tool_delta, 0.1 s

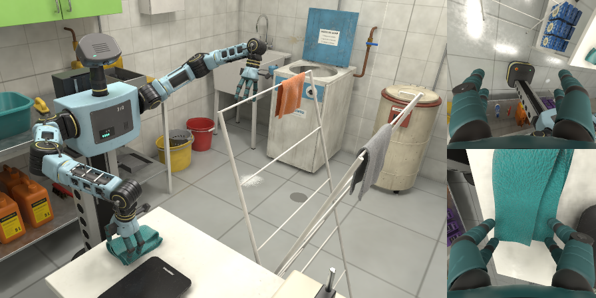R -297 799 838, -18 97 14, 76 23 -61, 81, tips 18 -49 131, 19 48 131, -19 49 131, -19 -49 131. L 108 546 1483, -19 94 -28, -40 -33 -85, 112, tips 19 66 131, 19 -66 131, -19 -66 131, -19 66 131. Camera 1701, 1 48 88, 100 -2 0

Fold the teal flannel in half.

R501502509500500500501t500500500i500500500m500500500r500500500 L500500500
